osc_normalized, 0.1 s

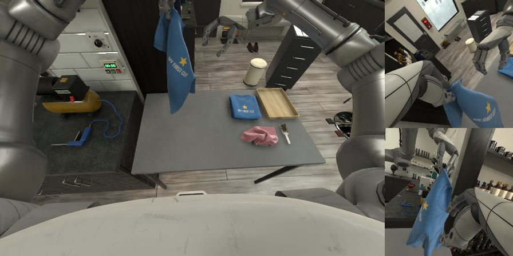R 694 -118 410, -17 53 -83, 45 79 42, 54, tips 13 15 134, 24 86 135, 6 86 135, -12 86 131. L 691 47 523, 0 0 -100, -94 34 0, 0, tips 17 -44 135, 24 -57 136, 8 -55 136, -11 -52 132. Base. Camera 127 -5 682, 54 -3 -84, -5 -100 0

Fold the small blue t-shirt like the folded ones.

[0.005, -0.010, -0.015, -0.018, 0.049, -0.023, -0.04, 0.000, 0.000, 0.000, 0.000, 0.000, 0.000, 0.000, 0.000, 0.000, 0.000, 0.000, 0.000, 0.000, 0.000, 0.000, 0.000, 0.000, 0.000, 1.00, 0.000, 0.000, 0.000, 0.000, 0.000, 0.000, 0.000, 0.000, 0.000, 0.000, 0.000, 0.000, 0.000, 0.000, 0.000]
